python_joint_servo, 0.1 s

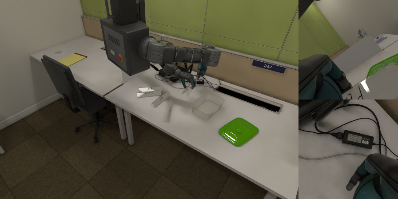R joints 78 30 -97 77 87 -85 24, 502 -167 145, -67 -31 -67, 62 27 -74, 22, tips 15 21 125, 15 72 126, 6 44 74, -10 40 66. L joints 61 9 -106 102 -14 -36 81, 354 -248 150, 25 -47 -85, -36 77 -53, 35, tips 14 0 124, 21 -50 123, 6 -51 123, -10 -33 68. Torso joints 392. Base. Camera -550 -1029 955, 44 66 -61, 81 -58 -4
right.servo_j([1.358, 0.525, -1.694, 1.347, 1.510, -1.478, 0.414])
right.gripper.move(0.022)
right.move_thumb(0.015, 0.021, 0.125)
right.move_index(0.015, 0.072, 0.126)
right.move_middle(0.006, 0.044, 0.074)
right.move_ring(-0.010, 0.040, 0.066)
left.servo_j([1.060, 0.156, -1.850, 1.776, -0.252, -0.633, 1.412])
left.gripper.move(0.035)
left.move_thumb(0.014, 0.000, 0.124)
left.move_index(0.021, -0.050, 0.123)
left.move_middle(0.006, -0.051, 0.123)
left.move_ring(-0.010, -0.033, 0.068)
torso.move(0.392)
base.move(0.000, 0.000, 0.000)

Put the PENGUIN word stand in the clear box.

right.gripper.move(0.021)
right.move_index(0.015, 0.072, 0.125)
right.move_middle(0.006, 0.044, 0.075)
right.move_ring(-0.010, 0.041, 0.066)
left.servo_j([1.063, 0.157, -1.849, 1.780, -0.249, -0.635, 1.409])
left.gripper.move(0.020)
left.move_thumb(0.014, -0.008, 0.125)
left.move_index(0.020, -0.044, 0.121)
left.move_middle(0.005, -0.044, 0.119)
